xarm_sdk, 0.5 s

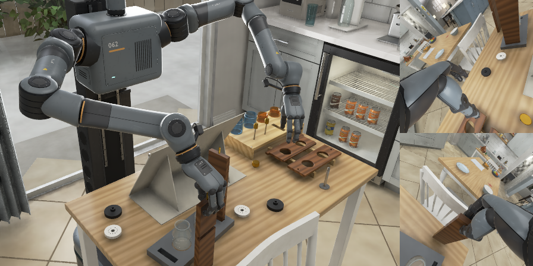R 694 -142 256, -1 0 -100, 98 17 -1, 10, tips 17 30 124, 24 57 125, 6 57 124, -13 57 121. L 541 384 211, 0 0 -100, -84 55 0, 84, tips 16 4 124, 28 -96 125, 6 -97 124, -13 -40 66. Base. Camera 1259 -703 937, -64 58 -51, 66 75 3
right.set_servo_cartesian([693.5, -141.9, 256.2, -179.7, -0.1, 100.0])
right.set_gripper_position(89)
right.move_thumb(16.5, 30.4, 123.7)
right.move_index(24.3, 56.7, 125.2)
right.move_middle(5.6, 57.3, 124.1)
right.move_ring(-13.4, 56.6, 121.3)
left.set_servo_cartesian([541.5, 384.0, 210.7, 179.9, -0.1, -123.2])
left.set_gripper_position(740)
left.move_thumb(16.2, 3.6, 123.9)
left.move_index(28.1, -96.3, 124.8)
left.move_middle(5.6, -96.7, 124.4)
left.move_ring(-13.1, -40.2, 66.3)
base.move(0.0, 0.0, 0.0)

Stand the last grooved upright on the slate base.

right.set_servo_cartesian([686.3, -149.0, 295.6, -179.8, -0.1, 106.7])
right.set_gripper_position(0)
right.move_thumb(20.7, 61.7, 110.9)
right.move_index(22.4, 36.7, 116.1)
right.move_middle(5.6, 49.8, 120.7)
right.move_ring(-13.5, 51.7, 119.5)
left.set_servo_cartesian([541.0, 384.1, 211.1, 180.0, -0.1, -123.2])
left.move_thumb(16.4, 3.8, 123.8)
left.move_index(27.9, -96.5, 124.8)
left.move_middle(5.6, -96.1, 124.3)
left.move_ring(-13.2, -40.0, 66.3)
